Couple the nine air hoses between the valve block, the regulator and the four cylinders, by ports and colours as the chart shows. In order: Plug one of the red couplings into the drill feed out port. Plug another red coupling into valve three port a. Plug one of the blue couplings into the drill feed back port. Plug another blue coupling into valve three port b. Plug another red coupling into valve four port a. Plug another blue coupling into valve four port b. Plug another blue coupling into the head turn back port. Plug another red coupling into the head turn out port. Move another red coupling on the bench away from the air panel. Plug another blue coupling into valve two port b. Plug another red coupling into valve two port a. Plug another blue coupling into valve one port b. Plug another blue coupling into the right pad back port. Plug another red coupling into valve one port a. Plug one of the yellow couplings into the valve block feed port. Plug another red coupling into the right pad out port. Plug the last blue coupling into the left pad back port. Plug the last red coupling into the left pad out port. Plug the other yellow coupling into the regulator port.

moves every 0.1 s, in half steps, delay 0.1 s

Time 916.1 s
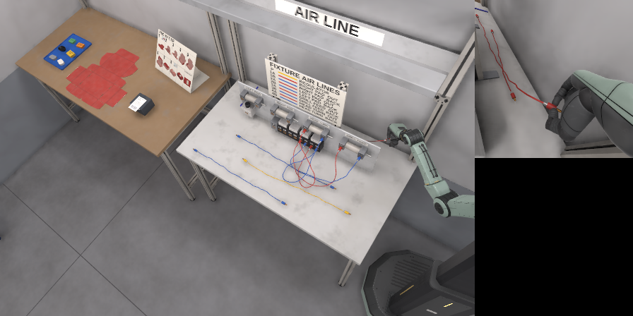C559 R639936513493600502504498600001t522540628i525567631m508554576r487552567e673910408

R501424496498482476500
R501428496502482475500
R499434496504482477500
R499440496506484477500
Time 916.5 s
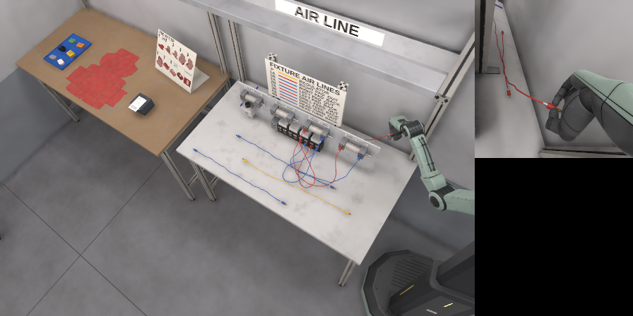C559 R640919512510599503490498599000t522541628i525566631m508554576r487552567e669906413

R499444496508484476500
R499446496508482478500
R499448496508482478500
R501450496508482478500
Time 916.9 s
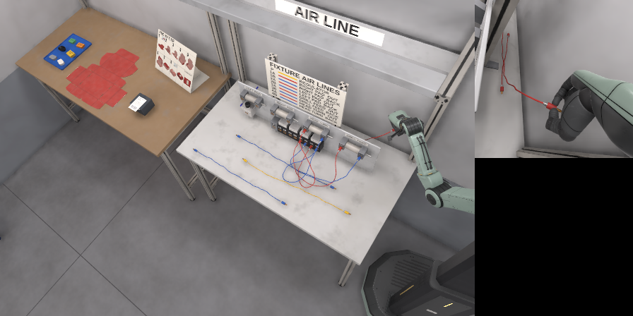C559 R641907512526596512476494597000t522541628i525566631m508554576r487552567e665904415

R501452496508482478500
R501454496508482478500
R501456496508484478500
R499456496508484478500
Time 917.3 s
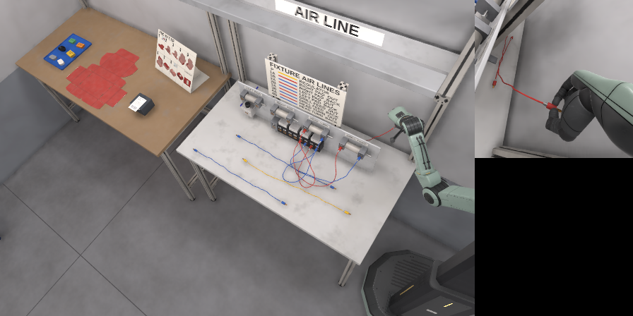C559 R642896511540589523462493592000t522541628i525566631m508554576r487552567e662903416

R499456496508482478500
R501456496510482478500
R503454495510482478500
R503452495508482478500t503511496
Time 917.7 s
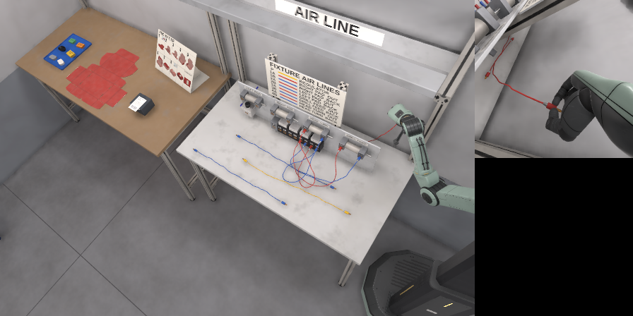C559 R642885511550579535449494586000t522541628i525566631m508554576r487552567e660902416

R501450496508484478500
R501450494508484478500
R503448493511484480500
R505446493515484481500
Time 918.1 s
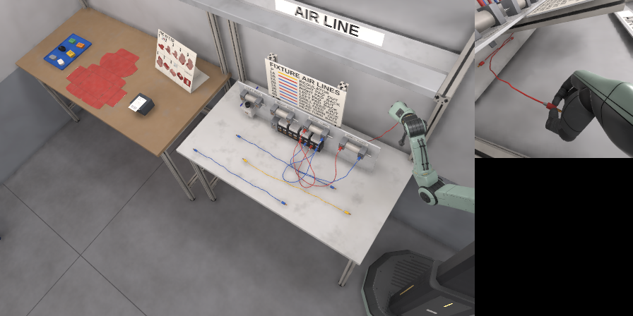C559 R643873510557567547437498578000t522541628i525566631m508554576r487552567e658900417

R505442493517484483500
R507438491519486482500
R507436491520486484500
R507434491520486484500
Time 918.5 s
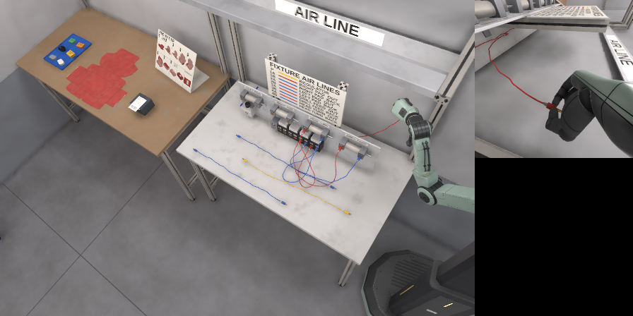C559 R644859509558552563428497569000t522541628i525566631m508554576r487552567e657900417

R507434491520486484500
R507434491522486484500
R508434490521486482500
R510436488519486482500
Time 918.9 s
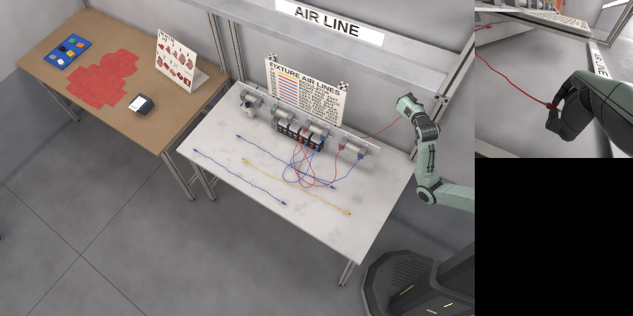C559 R645844508556534576420497560000t522541628i525566631m508554576r487552567e656899418

R510438488520486484500
R510438488520486484500
R510440486520486486500
R504440477516488489500
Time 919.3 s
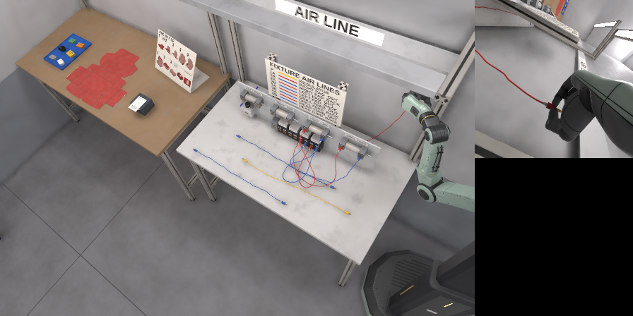C559 R647829506550515585414499551000t522541628i525566631m508554576r487552567e657898421

R498440466513490492500
R490444453511492494500
R483452446511492496500
R481458448510494496500
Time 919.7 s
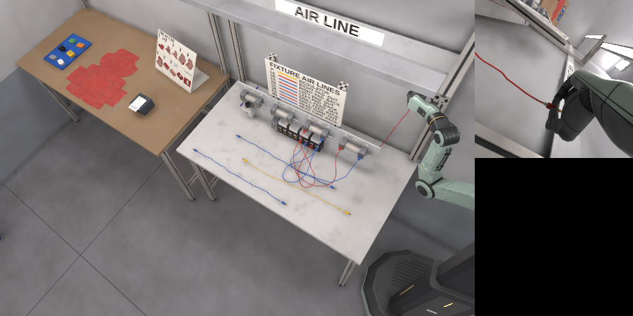C559 R646816497543503590410499543000t522541628i525566631m508554576r487552567e652894423

R486466456508496497500
R490474467506496497500
R492482479
R496490490500498500500t504511495
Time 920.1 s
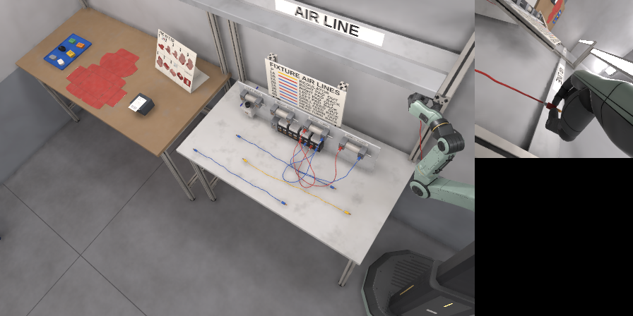C559 R642808488540497592408500540000t522541628i525566631m508554576r487552567e647891423

hold
hold
hold
hold
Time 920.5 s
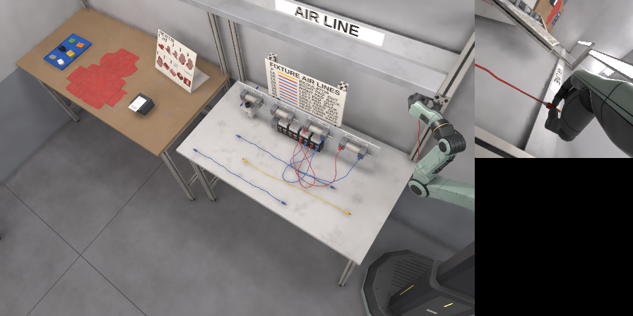C559 R642808488539498592408500539000t523541628i525566631m508554576r487552567e646890423

hold
Ri502489494
Rt502508498i501492496
Rt501505499i501494498
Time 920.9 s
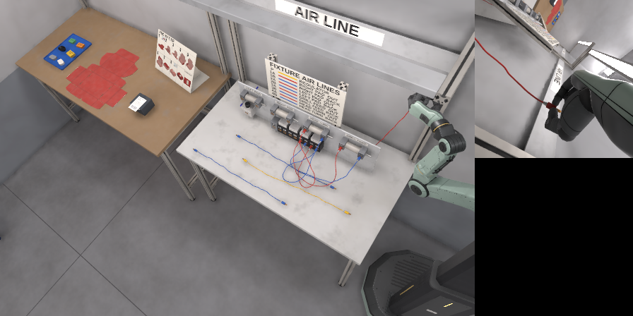C559 R642808488539498592408500539000t523541628i525566631m508554576r487552567e646890423

Ri501494497
hold
hold
hold
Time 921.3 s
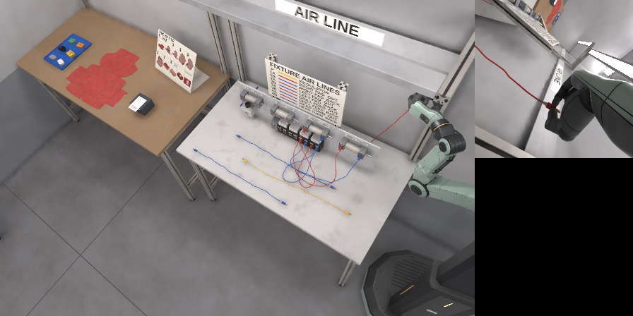C559 R642808488539498592408500539001t523540629i525566631m508554576r487552567e646890423

hold
hold
hold
hold
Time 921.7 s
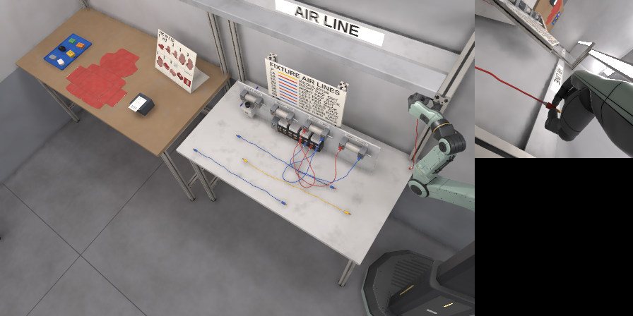C559 R642808488539498592408500539001t523540629i525566631m508554576r487552567e646890423

hold
hold
hold
hold
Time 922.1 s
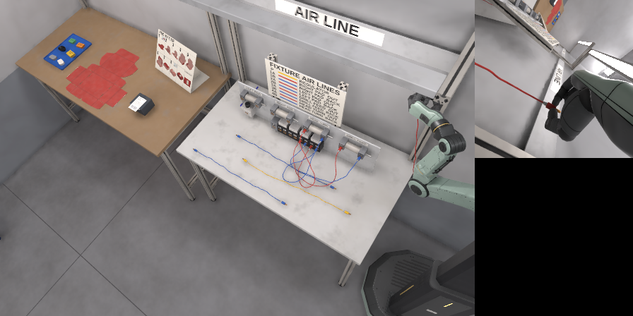C559 R642808488539498592408500539001t523540629i525566631m508554576r487552567e646890423

hold
hold
hold
hold
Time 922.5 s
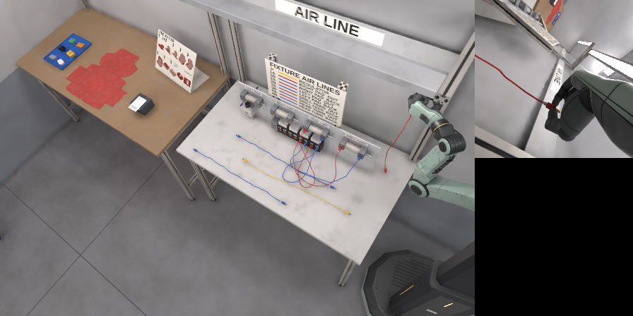C559 R642808488539498592408500539001t523540629i525566631m508554576r487552567e646890423

hold
hold
hold
hold
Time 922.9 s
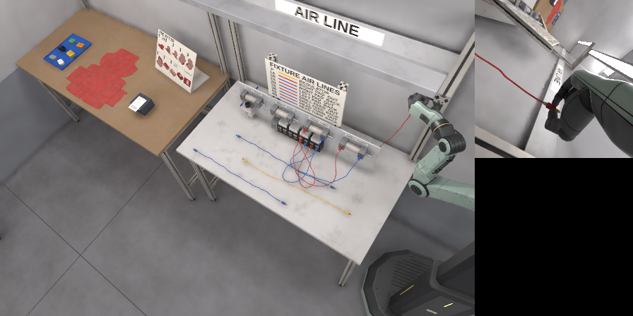C559 R642808488539498592408500539001t523540629i525566631m508554576r487552567e646890423

hold
hold
hold
hold
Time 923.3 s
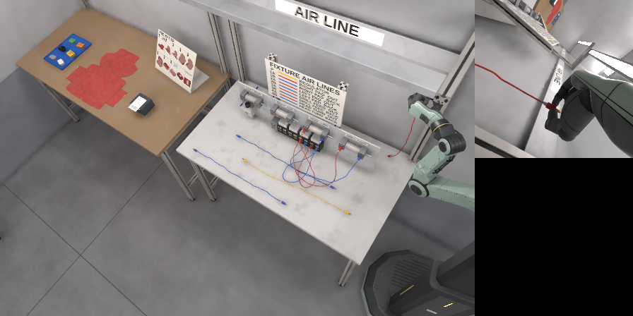C559 R642808488539498592408500539001t523540629i525566631m508554576r487552567e646890423

hold
hold
hold
hold
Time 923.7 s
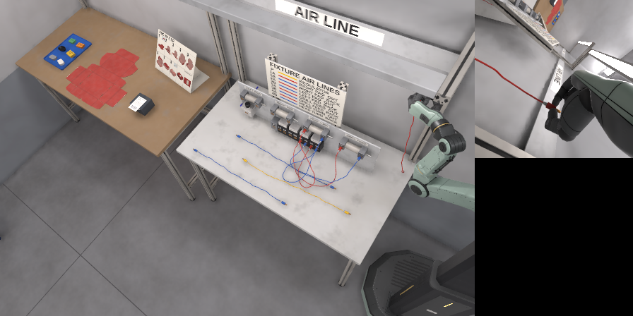C559 R642808488539498592408500539001t523540629i525566631m508554576r487552567e646890423

hold
hold
hold
hold
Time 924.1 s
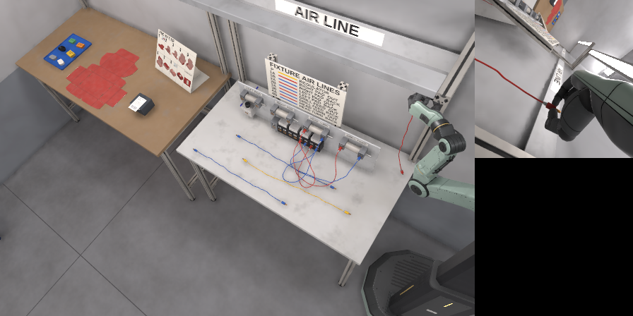C559 R642808488539498592408500539001t523540629i525566631m508554576r487552567e646890423

hold
hold
hold
hold
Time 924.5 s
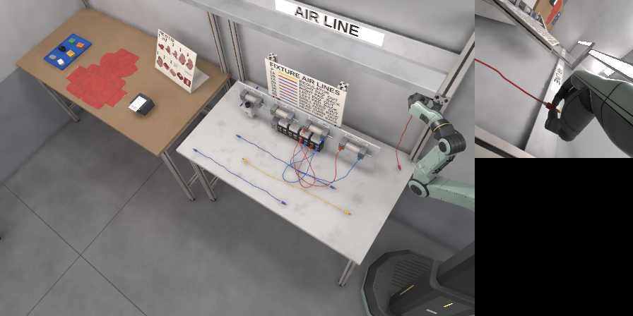C559 R642808488539498592408500539001t523540629i525566631m508554576r487552567e646890423

hold
hold
hold
hold
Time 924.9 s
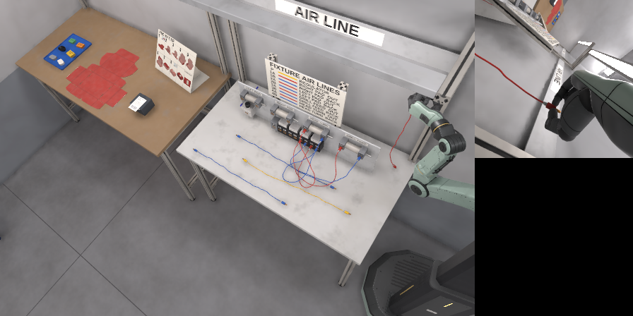C559 R642808488539498592408500539001t523540629i525566631m508554576r487552567e646890423

hold
hold
hold
hold
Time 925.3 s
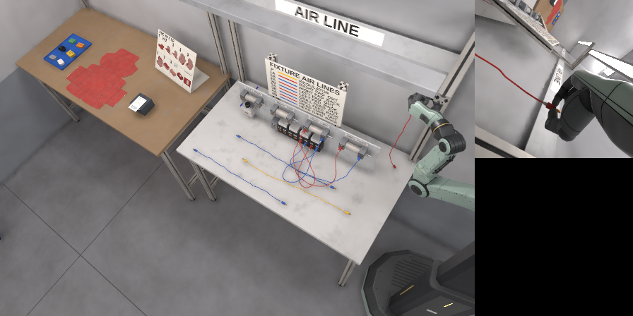C559 R642808488539498592408500539001t523540629i525566631m508554576r487552567e646890423

hold
R493504493500504500500
R483510485500506500500
R471514473498510502500
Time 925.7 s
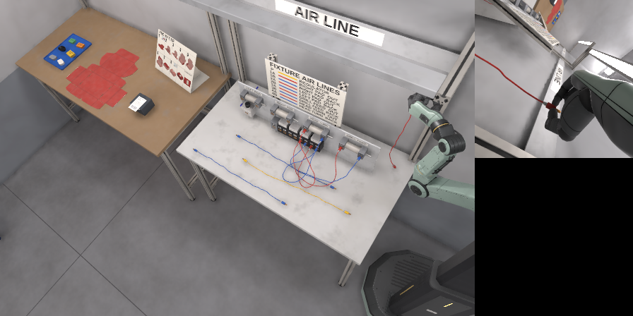C559 R641808487541498591409499541001t523540629i525566631m508554576r487552567e644891420

R461518464496514503500
R454524457494516503500t501506497
R451526452494518503500t501507497i501493496
R450522446494518503500
